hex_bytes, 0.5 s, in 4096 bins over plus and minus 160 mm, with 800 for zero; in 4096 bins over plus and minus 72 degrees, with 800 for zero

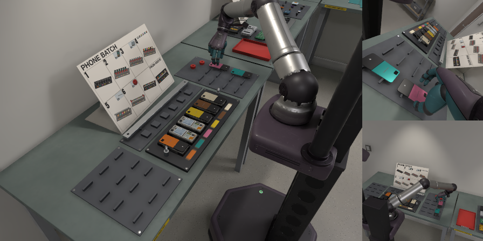R 198 699 1255, 3 100 6, -49 7 -87, 51, tips 15 14 124, 24 80 125, 6 80 125, -10 41 66, -22 39 59. Camera 737, 0 67 75, 100 0 0

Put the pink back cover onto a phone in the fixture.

7FB81587E800800800771800800800800800800800800800800800800800800800
